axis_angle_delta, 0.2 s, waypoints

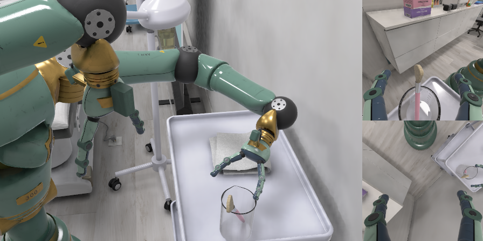R 358 11 1224, 0 0 -100, 0 100 0, 83, tips 0 -50 96, 0 49 97. L 411 239 1007, 0 -90 -43, -100 0 0, 82, tips 0 47 97, 0 -46 98. Camera 652 -213 1535, -51 62 -60, 78 63 -1

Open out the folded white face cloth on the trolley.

right position: 0.0 0.0 0.0
left position: -1.3 1.6 2.0; rotation: -0.13 0.51 -0.85 0.4; gripper: 6.3; thumb: 0.0 -1.1 -0.1; index: 0.0 1.0 -0.1
